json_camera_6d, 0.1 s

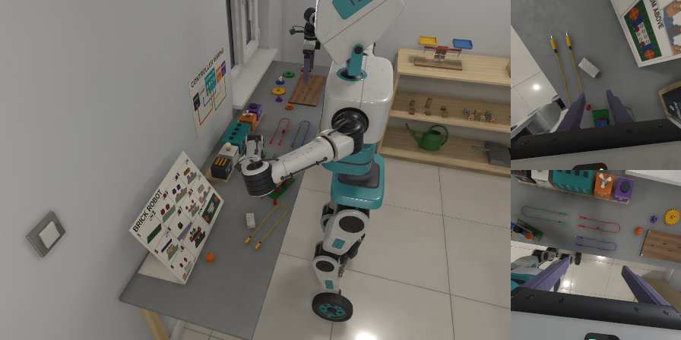R 251 -462 1700, 3 74 67, 27 -65 71, 128. L 5 92 1471, 3 74 67, -80 -38 46, 51. Base. Camera 1897, -3 -74 -67
{"right": {"position": [0.251, -0.462, 1.700], "rotation": [-0.963, -0.160, 0.218, 0.269, -0.648, 0.712], "gripper": 0.128}, "left": {"position": [0.005, 0.092, 1.471], "rotation": [-0.594, 0.557, -0.581, -0.804, -0.380, 0.458], "gripper": 0.051}, "base": [0.000, 0.000, 0.000]}

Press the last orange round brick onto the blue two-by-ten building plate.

{"right": {"position": [0.251, -0.462, 1.700], "rotation": [-0.963, -0.160, 0.218, 0.269, -0.649, 0.712], "gripper": 0.128}, "left": {"position": [-0.029, 0.124, 1.439], "rotation": [-0.587, 0.553, -0.591, -0.809, -0.372, 0.456], "gripper": 0.052}, "base": [0.000, 0.000, 0.000]}
